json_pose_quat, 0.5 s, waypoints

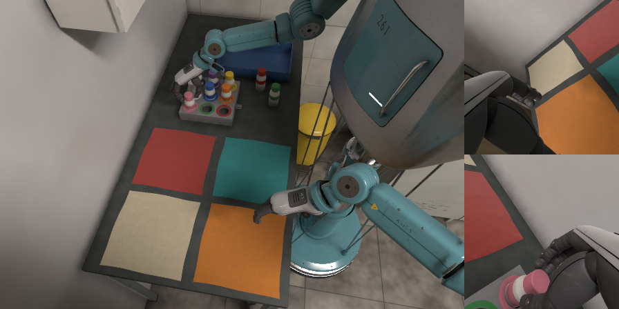R 502 -367 104, 2 -1 -100, 100 -2 2, 40, tips 15 20 124, 21 74 125, 4 75 126. L 334 170 203, 0 0 -100, -98 19 0, 96, tips 15 12 123, 21 -106 124, 4 -106 125. Base. Camera 506 400 885, -11 -53 -84, -98 21 0
{"right": {"position": [0.502, -0.367, 0.104], "rotation": [0.011, 0.713, 0.701, 0.005], "gripper": 0.040, "thumb": [0.015, 0.020, 0.124], "index": [0.021, 0.074, 0.125], "middle": [0.004, 0.075, 0.126]}, "left": {"position": [0.334, 0.170, 0.203], "rotation": [0.003, -0.638, 0.770, 0.000], "gripper": 0.096, "thumb": [0.015, 0.012, 0.123], "index": [0.021, -0.106, 0.124], "middle": [0.004, -0.106, 0.125]}, "base": [0.000, 0.000, 0.000]}

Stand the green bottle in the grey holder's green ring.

{"right": {"position": [0.502, -0.367, 0.113], "gripper": 0.045, "thumb": [0.015, 0.017, 0.124], "index": [0.021, 0.076, 0.125], "middle": [0.004, 0.076, 0.126]}}
